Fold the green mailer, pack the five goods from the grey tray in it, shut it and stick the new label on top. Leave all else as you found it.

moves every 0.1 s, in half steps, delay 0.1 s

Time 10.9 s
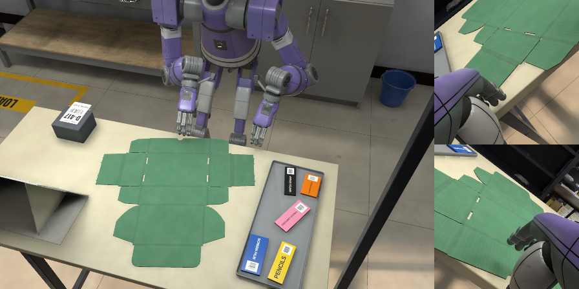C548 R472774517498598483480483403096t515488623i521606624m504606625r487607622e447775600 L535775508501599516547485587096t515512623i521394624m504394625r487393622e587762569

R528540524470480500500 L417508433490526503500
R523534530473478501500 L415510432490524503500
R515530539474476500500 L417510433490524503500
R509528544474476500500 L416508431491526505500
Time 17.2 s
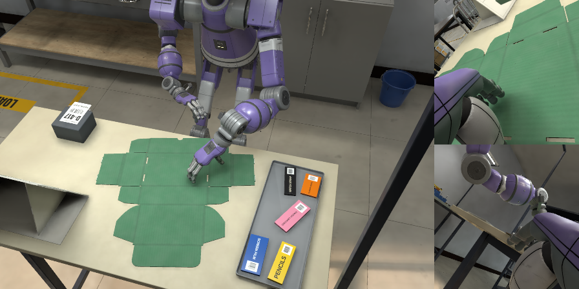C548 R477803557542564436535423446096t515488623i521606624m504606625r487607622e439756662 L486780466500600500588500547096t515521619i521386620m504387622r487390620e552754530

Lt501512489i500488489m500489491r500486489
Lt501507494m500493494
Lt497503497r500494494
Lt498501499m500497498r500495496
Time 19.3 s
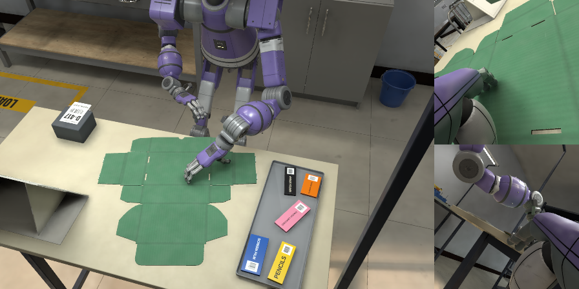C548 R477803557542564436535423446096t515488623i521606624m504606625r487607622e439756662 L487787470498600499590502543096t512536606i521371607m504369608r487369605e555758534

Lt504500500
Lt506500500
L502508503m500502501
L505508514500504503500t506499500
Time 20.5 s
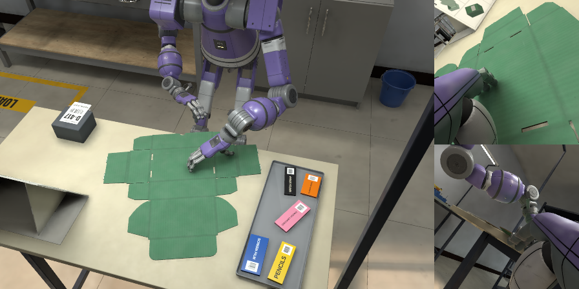C548 R477803557542564436535423446096t515488623i521606624m504606625r487607622e439756662 L490787482498600499595502530096t517537606i521371607m504369608r487369605e562760540

L508508529501508502500t500498502m501502501
L507508525501508502500
L506508521501506502500m501502501e508508517
L507508515501504502500m501502501e504508515
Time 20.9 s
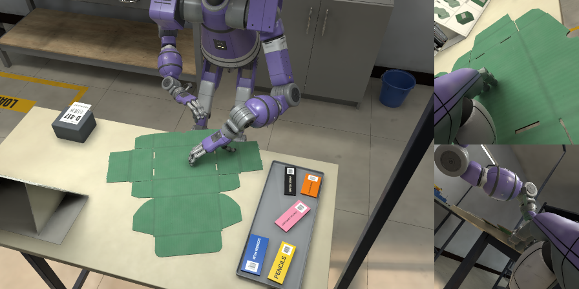C548 R477803557542564436535423446096t515488623i521606624m504606625r487607622e439756662 L492787487498600499597502525096t515537606i521371607m504369608r487369605e564761542

L504508512
hold
hold
hold
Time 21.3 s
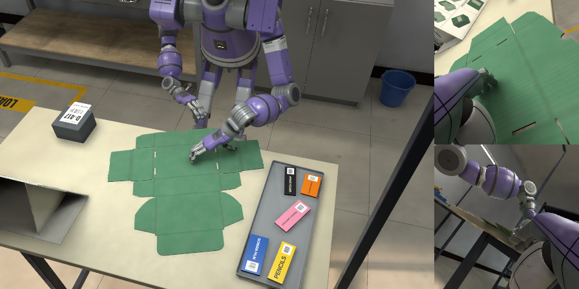C548 R477803557542564436535423446096t515488623i521606624m504606625r487607622e439756662 L492787488498600499597502524096t514536606i521371607m504370608r487369605e565762543

R499506460497500500500
R497512421496500498500
R497514401496500498500 Lm501502500
R497512408498502497500
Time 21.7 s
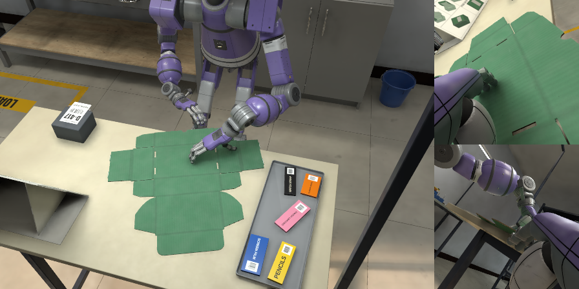C548 R477805547543563435535422448096t515488623i521606624m504606625r487607622e438761656 L492787489498600499597502523096t515536606i521371607m504370608r487369605e565762543

R500500424
R502486438
R502476460 Lt503498501
R502470476
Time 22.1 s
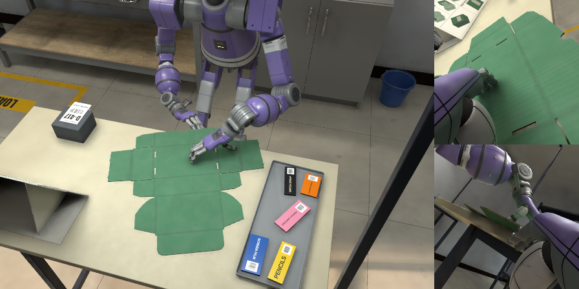C548 R477803531543562434533421448096t515488623i521606624m504606625r487607622e435768641 L492787489498600499597502523096t515537606i521371607m505370607r487369605e565762543

R500468490e483496498 L502508503
R501464494 Lt503498502m500501502
R502464496
R501462494m499503499
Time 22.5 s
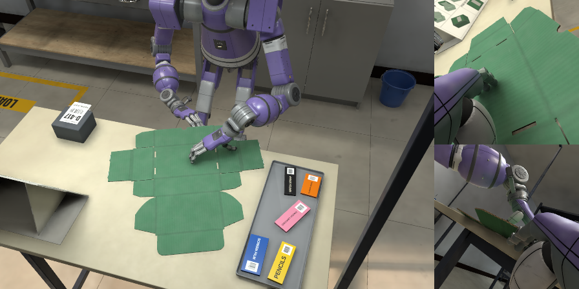C548 R477798530543562434533421448096t515488623i521606624m504604626r488606622e432767641 L492787489498600499597502523096t515536606i521371607m504370608r487369605e565762543

R502460493501502502500 Lm500501501
R504460489504502505500m500504499r500502499
R506462488511502507500m500505499r500503499
R506460488515504509500m500505499 Lm500500501
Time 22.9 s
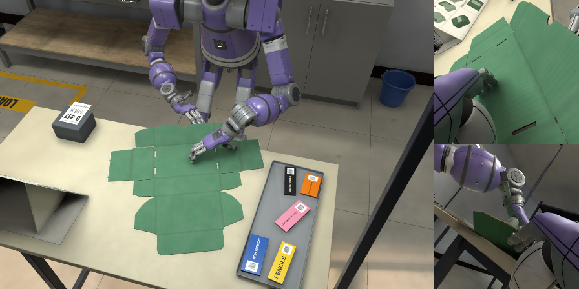C548 R478790528541564435534423446096t515488623i521606624m504604626r487604622e422765639 L492786489498600499597502523096t515536606i521371607m505370608r487369605e565762543

R500460487519506511500m500505499r500504499
R496464485524508514500r500505499 Lm499500501
R497468482529508518500m500504499
R501470482529508518500r500504498 Lt503499501
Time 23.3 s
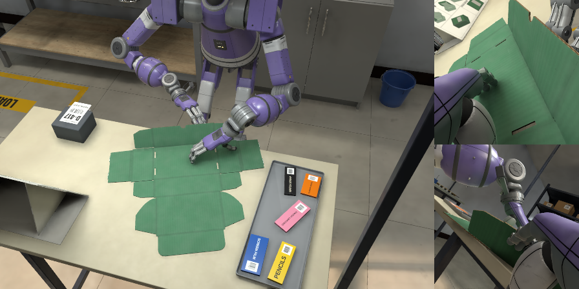C548 R478783526532576444537436433096t515488623i521606624m504607625r488606622e396752617 L492787489498600499597502523096t515536606i521371607m503369608r487369605e565762543

R504468476529506518500r499504498
R506468472531506517500
R508470468532506515500 Lm502502501
R510474467532506515500
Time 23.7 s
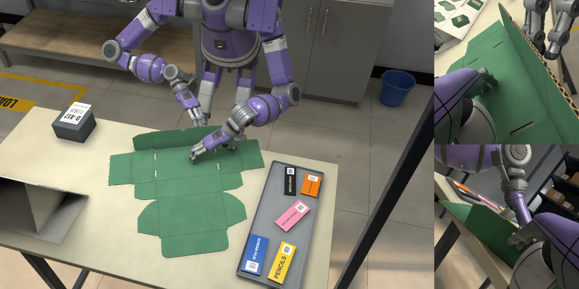C548 R478777522519590461539456419096t515488623i521606624m504608625r488606621e391745597 L492787489498600499597502523096t515536606i521371607m503369608r487369605e565762543

R510480464528506514500m500501500
R511488461520506510500 Lt503500500m501502500
R508494468512504506500m500499500r499504499
R505498481m500498500
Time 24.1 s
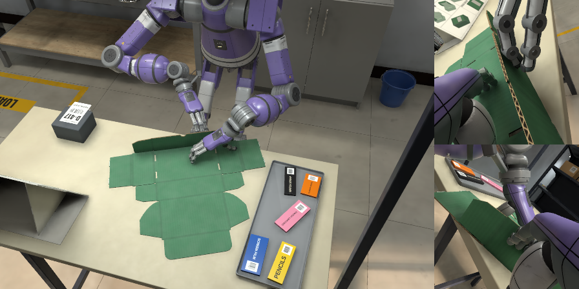C548 R479774517510597476538474411096t515488623i521606624m504608625r488607621e395742581 L492787489498600499597502523096t515537605i521371607m504369608r487369605e565762543

R504500489 Lm501502501
Rr499504499
hold
R503500500
R501498514
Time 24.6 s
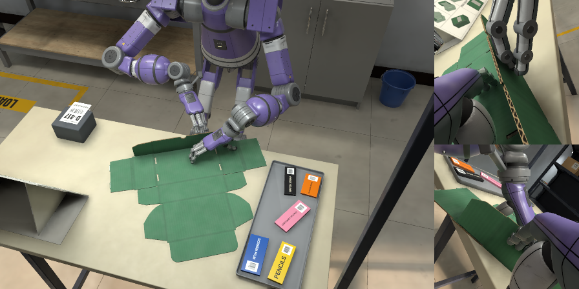C548 R479774516509597477538476411096t515488623i521606624m504607625r488606622e396741578 L492787489498600499597502523096t515537605i521371607m504370607r487369605e565762543

R500496526r499505499 Lm501502502
R500496530
R502494529
R500494530
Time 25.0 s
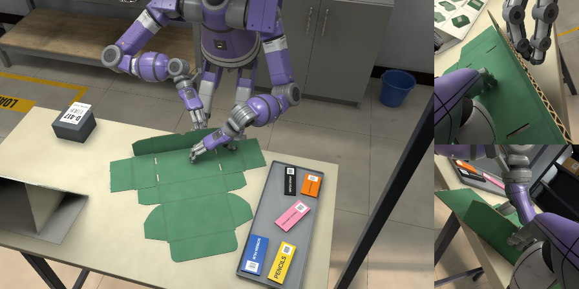C548 R478774521509597478538476411096t515488623i521606624m504606625r487609621e395742581 L492787489498600499597503523096t515537605i521371607m504370608r487369605e565762543

R500496523r500501500
Rr501500500
R502500503 Lm500502501
Rr501500500
